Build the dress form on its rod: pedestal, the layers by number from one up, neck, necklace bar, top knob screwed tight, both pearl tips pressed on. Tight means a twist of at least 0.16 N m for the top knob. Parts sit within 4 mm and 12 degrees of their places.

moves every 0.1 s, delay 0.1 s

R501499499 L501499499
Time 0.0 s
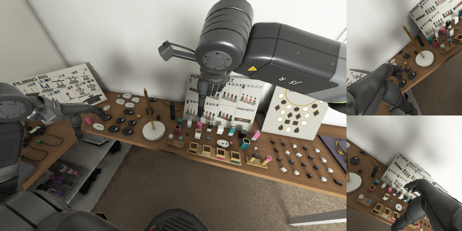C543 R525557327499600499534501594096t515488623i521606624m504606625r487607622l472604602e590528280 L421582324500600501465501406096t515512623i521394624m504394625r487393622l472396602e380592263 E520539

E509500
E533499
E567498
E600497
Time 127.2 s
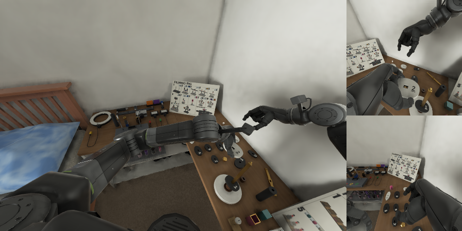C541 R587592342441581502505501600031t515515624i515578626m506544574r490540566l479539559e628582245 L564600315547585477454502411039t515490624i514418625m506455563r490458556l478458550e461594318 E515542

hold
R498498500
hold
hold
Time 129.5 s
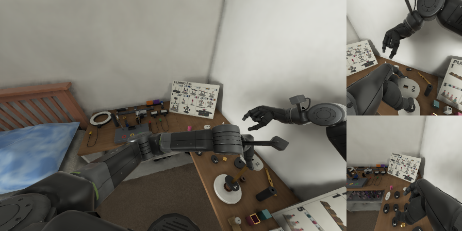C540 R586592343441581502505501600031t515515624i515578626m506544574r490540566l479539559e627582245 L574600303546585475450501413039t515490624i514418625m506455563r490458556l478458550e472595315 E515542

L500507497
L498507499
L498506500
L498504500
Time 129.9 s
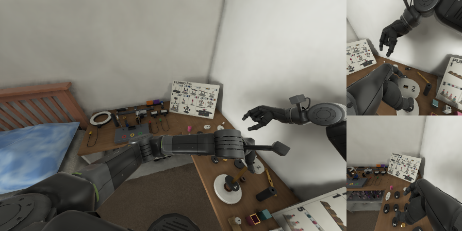C541 R586592343441581502505501600031t515515624i515578626m506544574r490540566l479539559e628582245 L575603303547585475450501413039t515490624i514418625m506455563r490458556l478458550e472596314 E515542

hold
L499499499
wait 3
L498499499
L498500499e499497502
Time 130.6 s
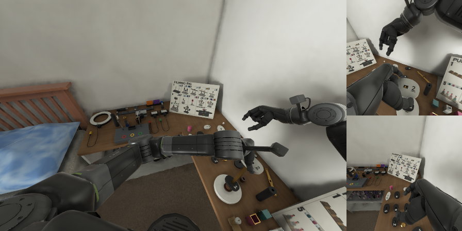C541 R586592343441581502505501600031t515515624i515578626m506544574r490540566l479539559e627582245 L575603303547585475450501413039t515490624i514418625m506455563r490458556l478458550e471597314 E515542

L498502499
L498503500
L499506499
L499510499
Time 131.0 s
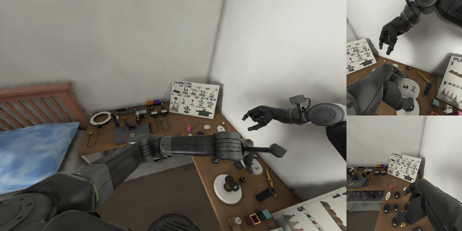C541 R586592343441581502505501600031t515515624i515578626m506544574r490540566l479539559e628582245 L574605303547585475450501413039t515490624i514418625m506455563r490458556l478458550e471597314 E515542

L499517499
L499526499
L499538499
L499548499e489520488
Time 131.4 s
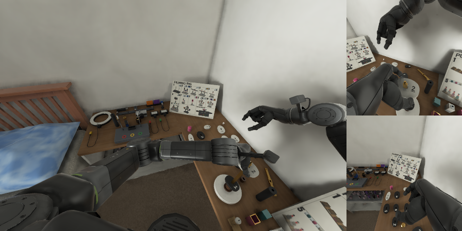C541 R586592343441581502505501600031t515515624i515578626m506544574r490540566l479539559e628582245 L575618303546585475450501413039t514490624i514418625m506455563r490458556l478458550e468602311 E515541

L499552499e488520487
L499551500e489518487
L499551500e491518485
L499550499e494517484
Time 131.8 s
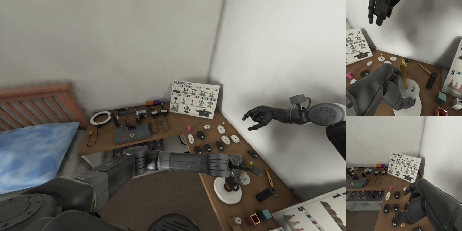C541 R587592343441581502505501600031t515515624i515578626m506544574r490540566l479539559e628582245 L575639303546585474450501413039t514490624i514418625m506455563r490458556l478458550e463609306 E515542

L500545499e496515485
L499538499e497512488
L499528499
L498519499
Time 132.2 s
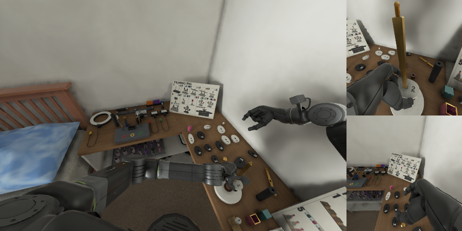C541 R587592343441581502505501600031t515515624i515578626m506544574r490540566l479539559e628582245 L575652303547585474450501413039t514490624i514418625m506455563r490458556l478458550e462614301 E515542

L498509499
hold
hold
hold
R504511500500499499500t500495500i500505500 Lt500489499i501510499
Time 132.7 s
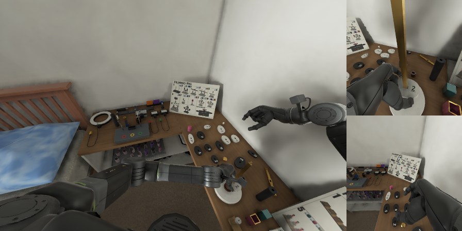C541 R587591343441581502505501600031t515515624i515578626m506544574r490540566l479539559e628582245 L575654303547585475450502413038t515490624i515418625m506455563r490458556l478458550e461615300 E515542

R509525501500498498500t500489500i500511500 Lt499500500i499500500
R515540501500497497500t500486500i500514500 Lt500501500i500499500
R517548500500497497500t500490500 L498498500t500502500i500499500
R518552498500497496500 L491491504t500502500i500499500
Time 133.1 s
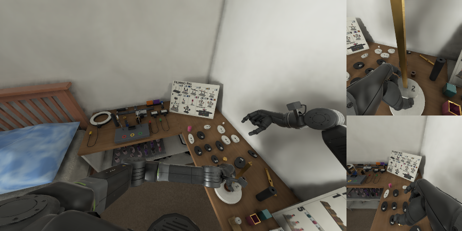C540 R591603343444583501502500600049t515503625i515591626m506544574r490540566l479539559e627586243 L574655303547585475450501413041t515492624i514416625m506455563r490458556l478458550e461615300 E515542

R517553497500497496500 L482482509t500503500i500498500
R515552497500497496500 L470477516t500508500i500492500m500501504r500500503l500501503
R514553498500496496500 L460477520i500491500m500500506r500501503e463486518
R514553497500496496500 L453478522i500494500m500500506r500502507l501502506e456484518
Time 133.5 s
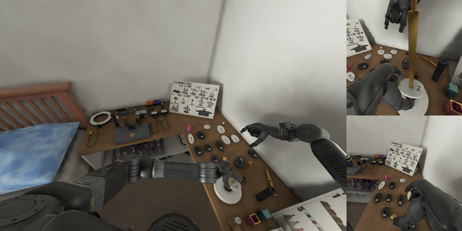C540 R598624343447585498497501600053t515500624i515593626m506544574r490540566l479539559e624593242 L566648307547585475450502413050t515497625i514409625m506456565r490458557l478459552e451612305 E515542

R516553495500497496500 L451479521i501499500m500500506l500501503e453483514
R516552492500497497500 L451479519m500501505r500500504e452482510
R518550490501497497500 L450476517500499499500r500500502l500500502e451479508
R518550489501497497500 L449475516m500500502r500500502
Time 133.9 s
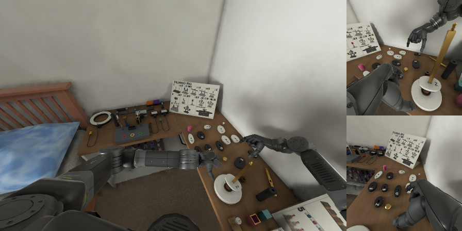C541 R605646340451587495492501600053t515500624i515593626m506544574r490540566l479539559e620599242 L547640316547585475450502413054t515500624i515407625m506457573r490459563l478460556e432605309 E515541

R518547488501498496500 L450474515r500500502
R514537489500498497500 L449473514499500500500l501500502
R510526491 L449473513
R505512496500499499500 L450474512499500499500
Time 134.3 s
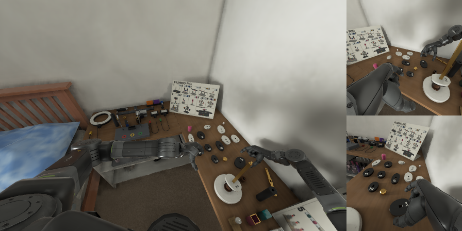C541 R612664336455589494489501599053t515500624i515593626m506544574r490540566l479539559e616603243 L528630322548584475452502412054t515500624i515407625m506456574r490459566l479460559e412594309 E515542

R501504498 L454476511l500501501e456466490
L463481509e465471490
L473487507e476478492
L486493504
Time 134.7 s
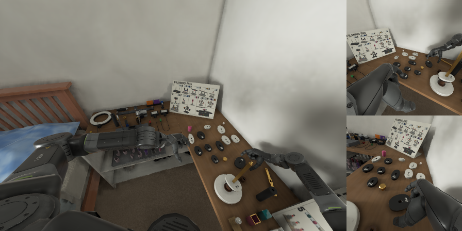C541 R613666335455589494488501599053t515500624i515593626m506544574r490540566l479539559e616603244 L511622326549584475452502412054t515500624i515407625m506456574r490459566l479461560e398583305 E515542

hold
L499499499
hold
hold
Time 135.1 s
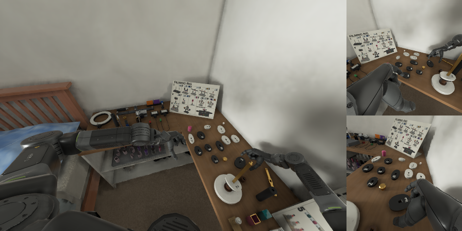C541 R613666335455589494488501599053t515500624i515593626m506544574r490540566l479539559e616603243 L509621327548584475452502413054t515500624i515407625m506456574r490459566l479461560e396582305 E515542

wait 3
R501498500 L501500499
hold
hold
R499499499
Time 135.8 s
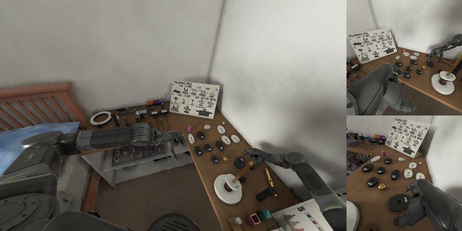C541 R614666336455589494488501599053t515500624i515593626m506544574r490540566l479539559e616603244 L509621327548584475452502413054t515500624i515407625m506456574r490459566l479461560e397582305 E515542

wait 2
R496506504500502499500
R493515509500503499500
R491521511500503500500
R493522509500503500500 L499499500
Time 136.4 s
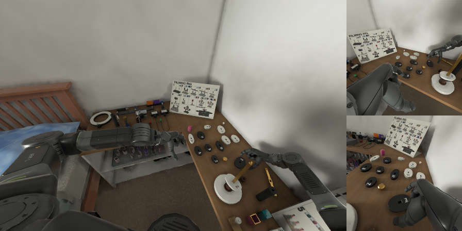C541 R612671339455589495491501600053t515500624i515593626m506544574r490540566l479539559e613605247 L509621327548584475452502413054t515500624i515407625m506456574r490459566l479461560e397582305 E515542

R495520504
R498516501
R499509499
hold
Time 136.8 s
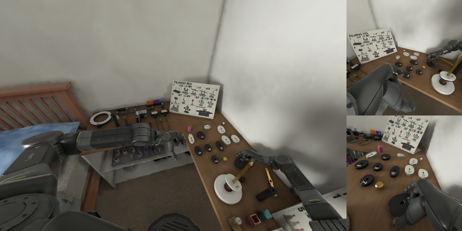C541 R611678340455589496493501600053t515500624i515593626m506544574r490540566l479539559e609607251 L509621327548584475452502413054t515500624i515407625m506456574r490459566l479461560e397582305 E515542

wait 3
Rt500505500i500496500
hold
Ri500496500 L495496499
Rt499505500i500496500 L488490500
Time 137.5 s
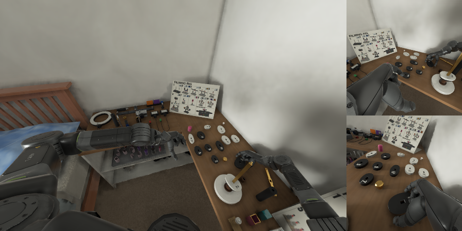C541 R611678340455589496493501600049t516503624i515591625m506544574r490540566l479539559e609607251 L509621327548584475452502413054t515500624i515407625m506456574r490459566l479461560e397582305 E515542

Rt499505500i500496500 L485488501500501500500
Rt499505500i500495500
Rt499505500i500495500
Rt500501500i500499500
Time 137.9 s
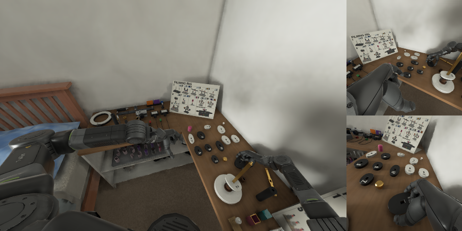C540 R611678340456589496493501600045t515506624i515587625m506544574r490540566l479539559e609607251 L505618328548584474451502413054t515500624i515407625m506456574r490459566l479461560e393579303 E515542

R500493500t500508500i500493500m500500499r500500499l500500499 L500499499
R499482499t500516500i501485500m500500497r500500497l501500497
R496467499501501500500t501522498i502479498e519491481
R490456496m500500497r500500497l501501497
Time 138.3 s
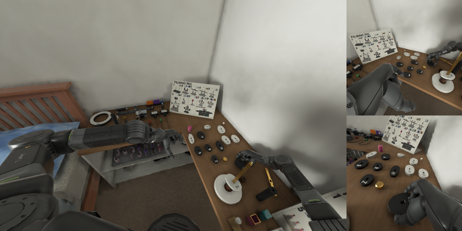C541 R610674339456590496493501600042t515508625i515586626m506544572r490540564l479539558e612606247 L505618327548584474451501413054t515500624i515407625m506456574r490459566l479461560e393579303 E515542

R484451494500502500500t501521498i501479498m500500497r500500497l501500497
R479451493500502501500t501521498i501479498m500500497l500500498
R476452495500502501500m500500497r500500497l500500498
R474454495500502501500
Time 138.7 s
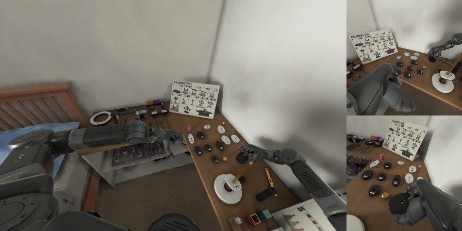C540 R603653338456590498496501600041t515508625i515585625m506544568r490540560l479539554e621600238 L505618327548584474451501413054t515500624i515407625m506456574r490459566l479461560e393579303 E515542

R473454495m500500497r500501497l500501498
R472456495500502500500
R476461495m500500497r500501498l500501498
R482470496500501501500
